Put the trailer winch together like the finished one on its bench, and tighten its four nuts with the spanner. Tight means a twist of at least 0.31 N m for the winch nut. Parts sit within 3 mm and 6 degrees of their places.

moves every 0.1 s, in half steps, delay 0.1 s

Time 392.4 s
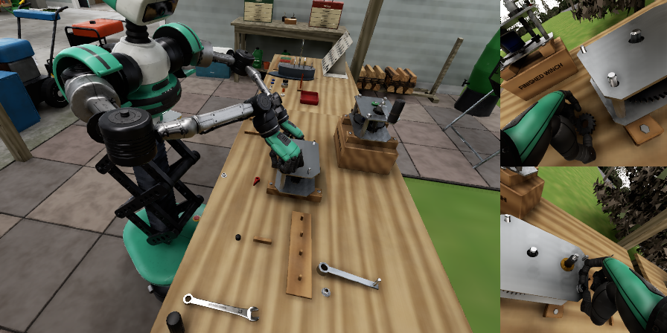C538 R528624396500600500588500453000t510538606i526557608m506544570r490542563l478540557e438572355 L545649455495598480402499519031t516485608i516421608m506457575r490460566l479461560e491590550

Rt506501499i495498498
Rt507501498i496498498
hold
Rt506502499i499497499
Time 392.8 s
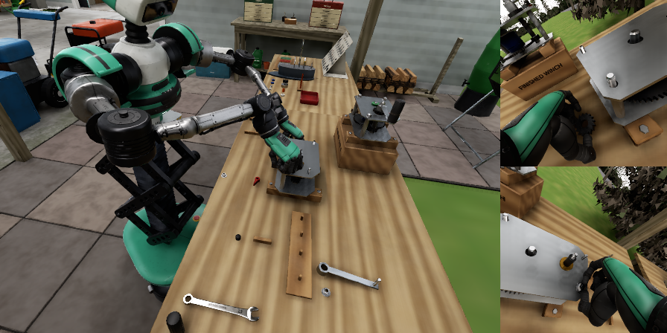C538 R527624395500600500588500452000t514536606i520558607m506544571r490542563l478540557e438572354 L544649455495598480402499519031t516485608i516421608m506457575r490460566l479461560e492590550

Rt503496501i498504501
Rt503495501i498507501
Rt502495501i499507501
Rt498497500i502505500
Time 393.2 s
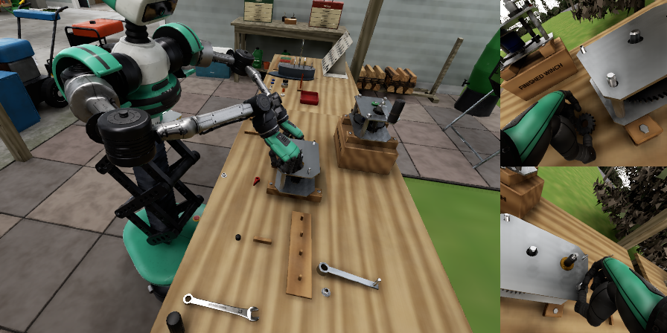C538 R527624396500600500588500453006t519532606i518562608m506544570r490542563l478540557e438572355 L544649455495598480402499519031t516485608i516421608m506457575r490460566l479461560e491590550

Rt492499500i507501500
Rt488501500i511497500
Rt488502500i510495500
Rt494504500i505495500
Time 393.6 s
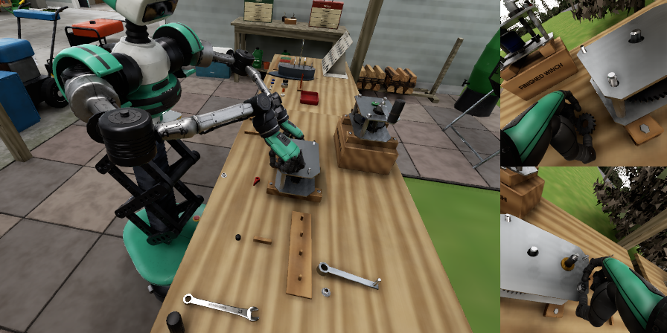C538 R528624396500600500588500453010t512530607i525565608m506544571r490542563l478540557e438572355 L544649455495598480402499519031t516485608i516421608m506457575r490460566l479461560e491590550

Rt501506499i499494499
Rt505508499i495492498
Rt506506499
hold
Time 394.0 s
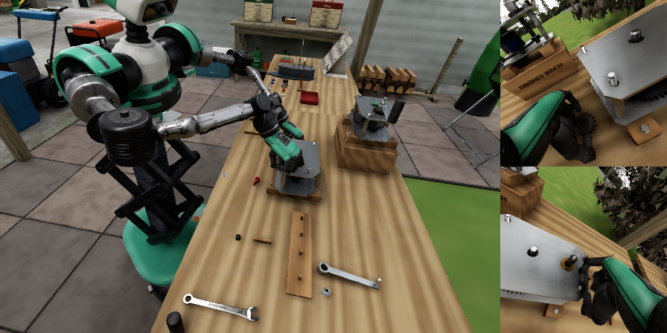C538 R528624396500600500588500453000t508536606i528558608m506544570r490542563l478540557e438572355 L545649455495598480402499519031t516485608i516421608m506457575r490460566l479461560e491590550

R498500500t503501499i497497498
Rt504501499i497498498
Rt505501499i496498498
Rt506501499i496498498
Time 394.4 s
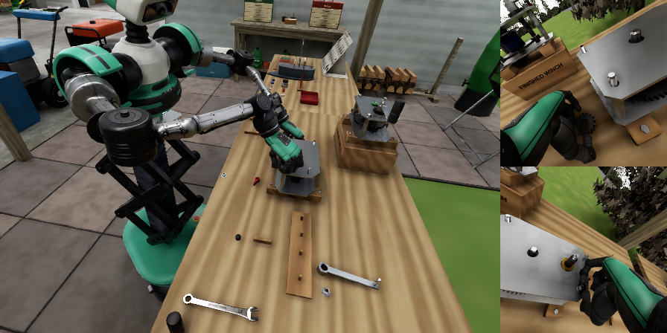C538 R528624396500600500588500453000t511537606i525558608m506544571r490542563l478540557e438572355 L545649455495598480402499519031t516485608i516421608m506457575r490460566l479461560e491590550

Rt506501498i495497498
Rt506502498i496497498
hold
Rt502497501i498502501
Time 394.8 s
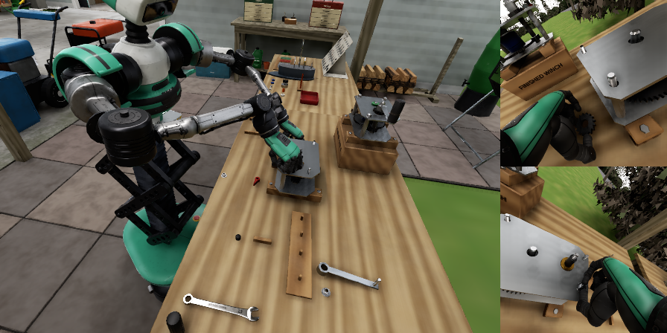C538 R528624396500600500588500453001t517535606i519559608m506544571r490542563l478540557e438572355 L545649455495598480402499519031t516485608i516421608m506457575r490460566l479461560e491590550

Rt502496501i499505501
Rt501495501i499507501
Rt499496500i500506500
Rt494498500i505502500
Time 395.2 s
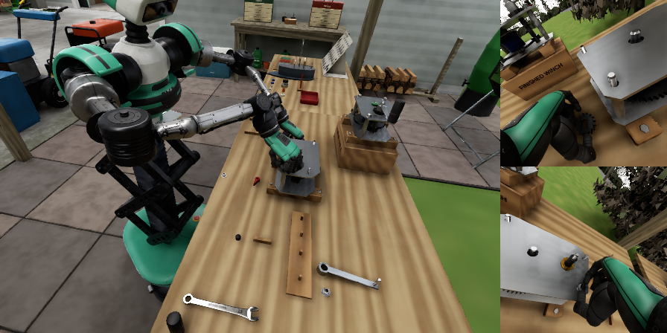C538 R527624396500600500588500453007t520531607i518563608m506544571r490542563l478540557e438572355 L544649455495598480402499519031t516485608i516421608m506457575r490460566l479461560e491590550

R500500500t490500500i510498500
Rt488502500i511496500
Rt492503500i507495500
Rt497505500i501494499
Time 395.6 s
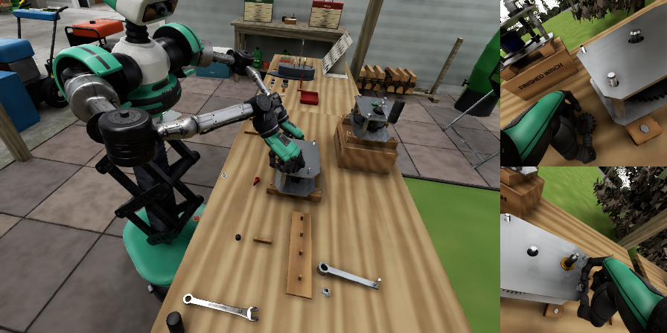C538 R527624396500600500588500453009t509530607i527564609m506544571r490542563l478540557e438572355 L544649455495598480402499519031t516485608i516421608m506457575r490460566l479461560e491590550

Rt503507499i497493498
Rt505508499i495492498
Rt505505499i495494498
Rt504502499
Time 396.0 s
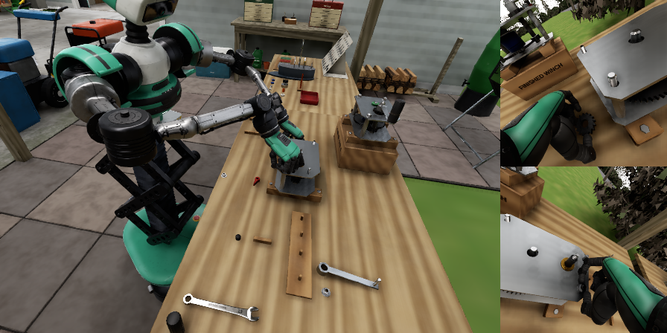C538 R528624396500600500588500453000t509538606i528558609m506544571r490542563l478540557e438572355 L545649455495598480402499519031t516485608i516421608m506457575r490460566l479461560e491590550

Rt505501499i496496497
Ri496496497
Rt506501499i495496497
Rt506501498i495495496
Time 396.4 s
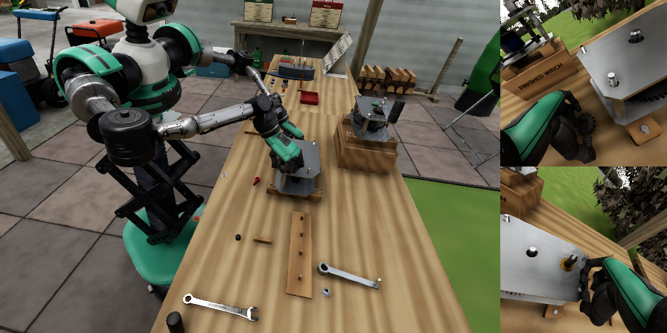C538 R528624396500600500588500452001t512536606i525560609m506544571r490542563l478540557e438572355 L545649455495598480402499519031t516485608i516421608m506457575r490460566l479461560e491590550

Rt507502498i496495497
Rt506503498i497495497
Rt505504498
Rt503497501i499502500
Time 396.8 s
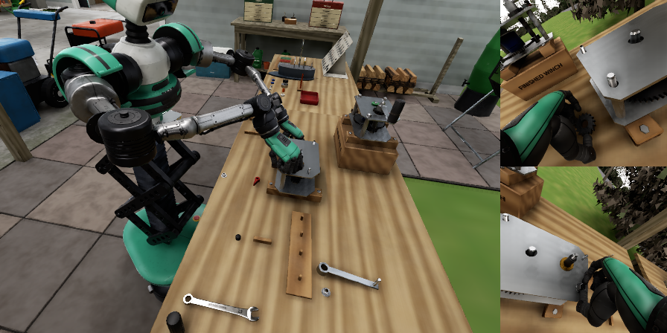C538 R528624395500600500588500452003t517534606i519561609m506544570r490542563l478540557e438572354 L545649455495598480402499519031t516485608i516421608m506457575r490460566l479461560e491590550

Rt502495501i499505500
hold
Rt496497500i503503500
Rt491499500i508500500
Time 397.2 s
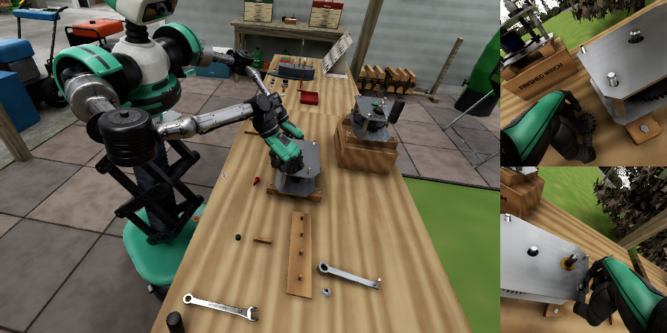C538 R527624396500600500588500453009t520530607i517565609m506544570r490542563l478540557e438572355 L544649456495598480402499519031t516485608i516421608m506457575r490460566l479461560e491590550

Rt487501500i511497500
Rt489502500i509496500
Rt496504499i504495499
Rt502507499i498493498
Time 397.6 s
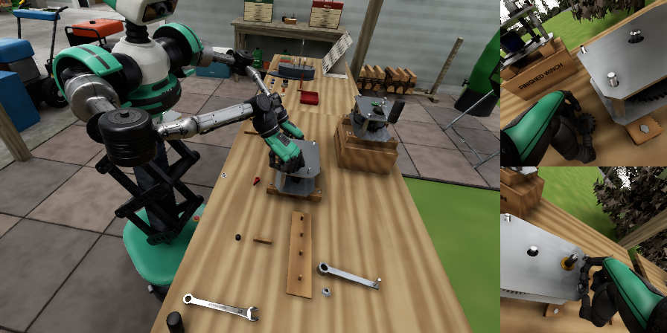C538 R527624396500600500588500453008t507530607i529563609m506544571r490542563l478540557e438572355 L544649455495598480402499519031t516485608i516421608m506457575r490460566l479461560e491590550

Rt505509499i495492498
Rt506506499
hold
Rt504501499i498497498
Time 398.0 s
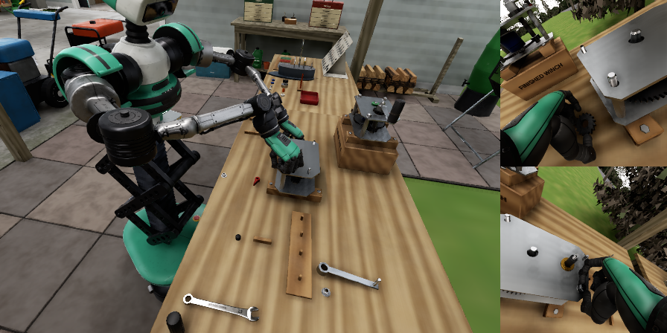C538 R528624396500600500588500452000t509538606i526557608m506544570r490542563l478540557e438572355 L545649455495598480402499519031t516485608i516421608m506457575r490460566l479461560e491590550

Rt505501499i497497498
Rt506500499i496498498
Rt506501499i495498498
Rt507501499i496498498
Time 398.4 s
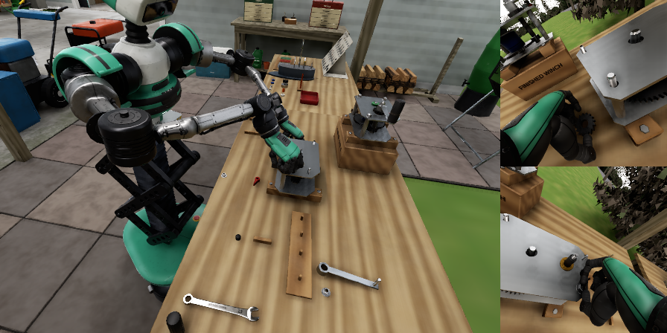C538 R528624395500600500588500452000t512537606i524558608m506544571r490542563l478540557e438572355 L545649455495598480402499519031t516485608i516421608m506457575r490460566l479461560e491590550

Ri496497498
Rt506502499i498497499
Rt504496501i498503501
Rt503495500i499506501
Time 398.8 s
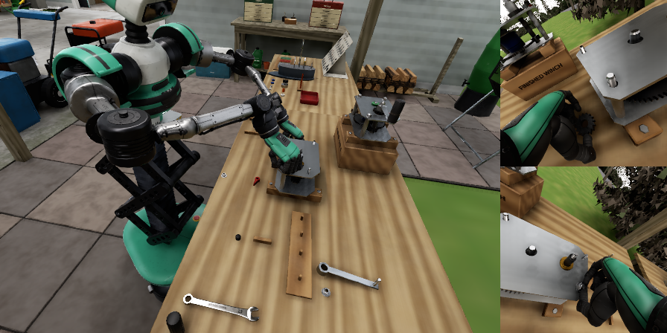C538 R527624395500600500588500452001t517535606i518559608m506544570r490542563l478540557e438572354 L544649455495598480402499519031t516485608i516421608m506457575r490460566l479461560e491590550

Rt502495500i499507501
Rt498497500i501505500
Rt493499500i506502500
Rt488501500i510498500
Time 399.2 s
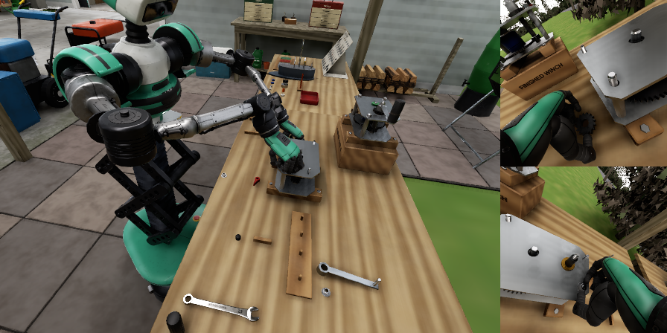C538 R528624396500600500588500453010t519530606i518565608m506544571r490542563l478540557e438572355 L545649456495598480402499519031t516485608i516421608m506457575r490460566l479461560e491590550

Rt488502500i511496500
Rt493503500i506495500
Rt499505500i500494499
Rt504508499i496492498
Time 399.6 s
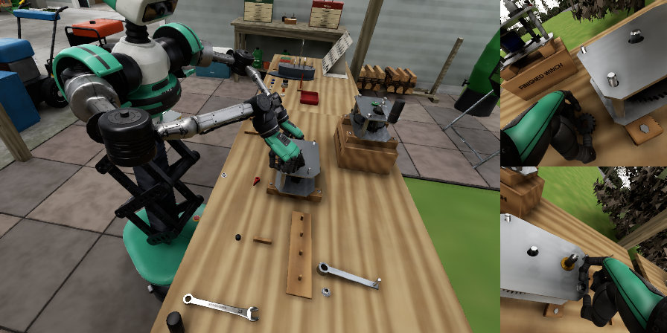C538 R527624396500600500588500453006t506532606i530562608m506544571r490542563l478540557e438572355 L544649455495598480402499519031t516485608i516421608m506457575r490460566l479461560e491590550

Rt505508499i495493498
Rt505504499
Rt504501499
Rt505501499i496495497
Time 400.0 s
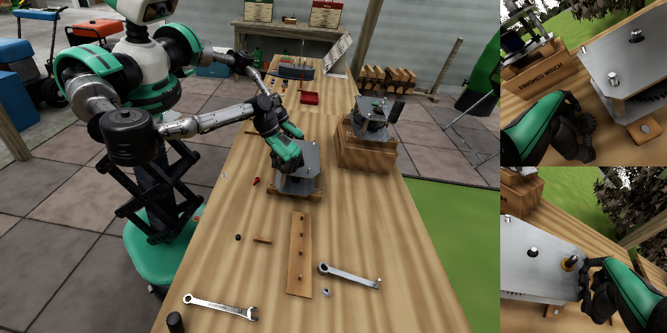C538 R528624396500600500588500453000t509538606i527559609m506544571r490542563l478540557e438572355 L545649456495598480402499519031t516485608i516421608m506457575r490460566l479461560e491590550

Rt505501499i495496497
Rt506501499i495496497
Rt506502498i495495496
Rt507502498i496495496
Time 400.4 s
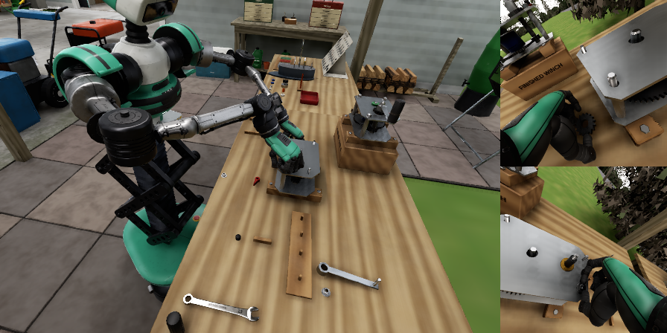C538 R528624396500600500588500452002t514535606i523561609m506544571r490542563l478540557e438572355 L545649455495598480402499519031t516485608i516421608m506457575r490460566l479461560e491590550

Ri497494497
hold
Rt502496501i499502500
Rt501495501i499505500
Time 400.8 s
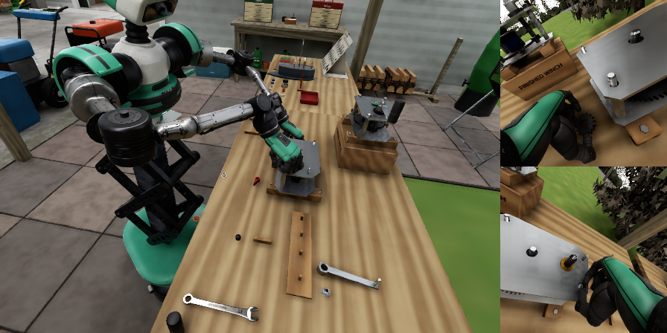C538 R528624396500600500588500452003t518534606i518561609m506544570r490542563l478540557e438572355 L545649455495598480402499519031t516485608i516421608m506457575r490460566l479461560e491590550

Rt500495501i500505500
Rt495498500i504503499
R500500500t490500500i509499499
Rt487502500i511496500
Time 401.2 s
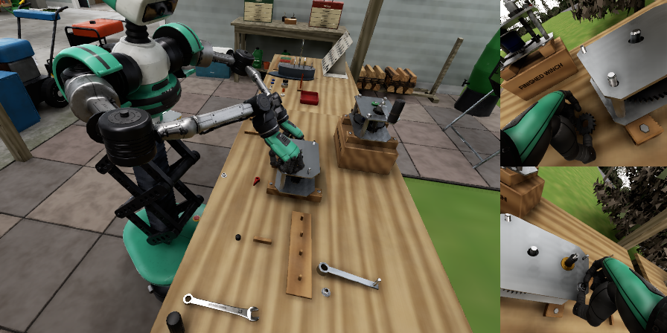C538 R527624396500600500588500453011t518529607i519566608m506544571r490542563l478540557e438572355 L544649455495598480402499519031t516485608i516421608m506457575r490460566l479461560e491590550

Rt491503500i508495500
Rt497505500i503495500
Rt503507499i498493498
Rt505508499i495492498
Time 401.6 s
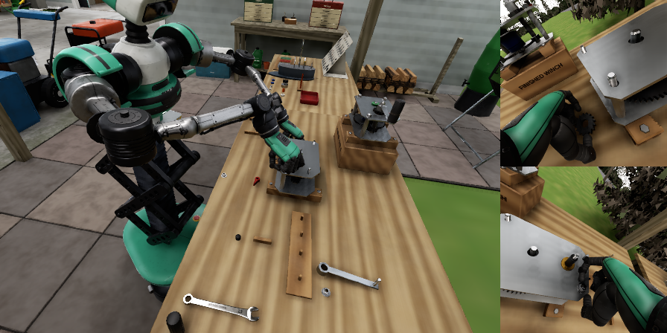C538 R527624396500600500588500453005t506533607i530561608m506544571r490542563l478540557e438572355 L544649455495598480402499519031t516485608i516421608m506457575r490460566l479461560e491590550

Rt505505499i495494498
hold
Rt505501499i496495497
Ri495495497
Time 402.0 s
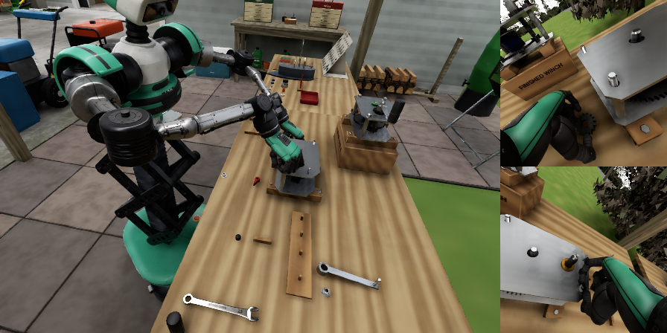C538 R528624396500600500588500453000t509538606i527559609m506544571r490542563l478540557e438572355 L545649455495598480402499519031t516485608i516421608m506457575r490460566l479461560e491590550

Rt506501498i495496497
Rt506502498i495495497
Rt507502498i496495497
Rt506503498i497495497
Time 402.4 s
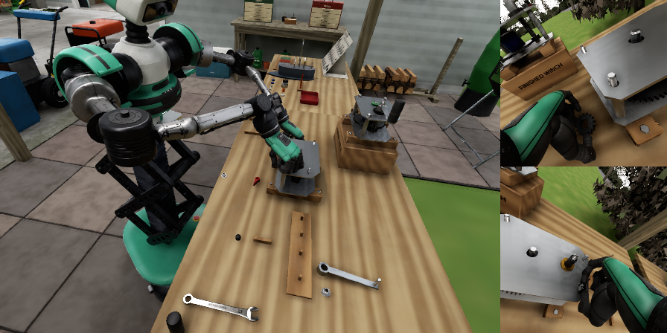C538 R528624396500600500588500452003t515535606i521561609m506544571r490542563l478540557e438572355 L545649455495598480402499519031t516485608i516421608m506457575r490460566l479461560e491590550

hold
Rt502497500i498501499
Rt502496500i499504499
Rt501495501i499505500
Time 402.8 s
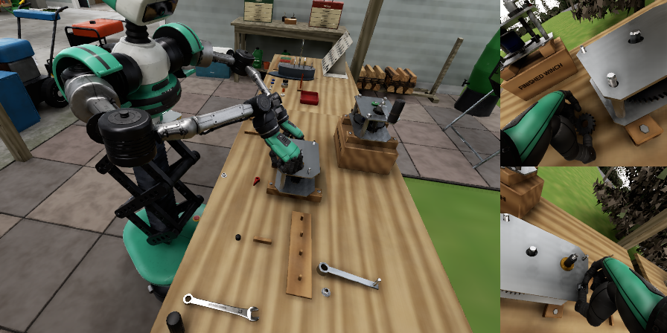C538 R528624396500600500588500452004t518534606i518561609m506544571r490542563l478540557e438572355 L545649455495598480402499519031t516485608i516421608m506457575r490460566l479461560e491590550

Rt497497500i502504500
Rt492499500i507501500
Rt488501500i511497500
Rt489503501i510496500
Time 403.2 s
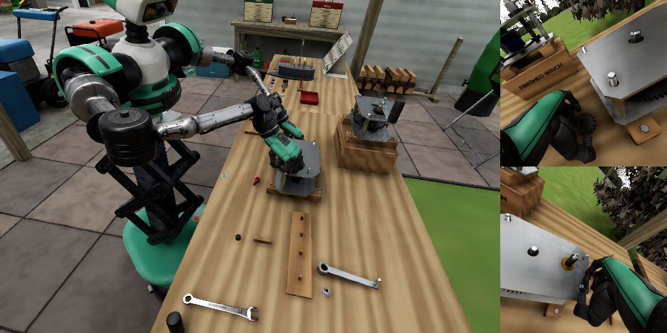C538 R527624396500600500588500453011t516529606i521566608m506544571r490542563l478540557e438572355 L544649455495598480402499519031t516485608i516421608m506457575r490460566l479461560e491590550

Rt494504500i504495499
Rt501506500i499493499
Rt505508498i496492498
Rt506506499i496493498
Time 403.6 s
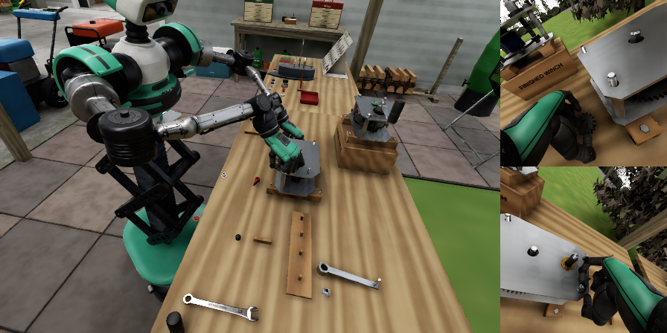C538 R527624396500600500588500453003t506534607i529560608m506544571r490542563l478540557e438572355 L544649455495598480402499519031t516485608i516421608m506457575r490460566l479461560e491590550

hold
Rt504502499i496495497
Rt505501499i495496497
Rt505501498i494496497
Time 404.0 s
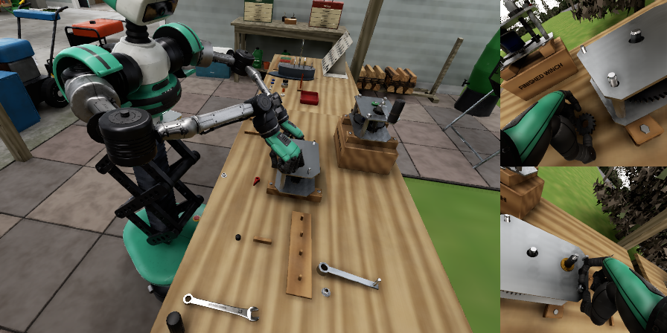C538 R528624396500600500588500453000t510537606i528559609m506544571r490542563l478540557e438572355 L545649455495598480402499519031t516485608i516421608m506457575r490460566l479461560e491590550

Rt506502498i494496497
Rt506502498i496497498
Rt507502499i497497499
Ri498497499
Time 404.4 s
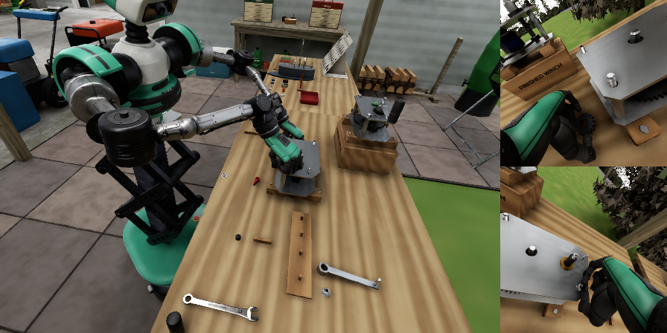C538 R527624395500600500588500452001t515536606i520559607m506544571r490542563l478540557e438572354 L544649455495598480402499519031t516485608i516421608m506457575r490460566l479461560e491590550

Rt504502499
Rt503500499i500500499
Rt502496500i499505500
Rt502494501i499508501
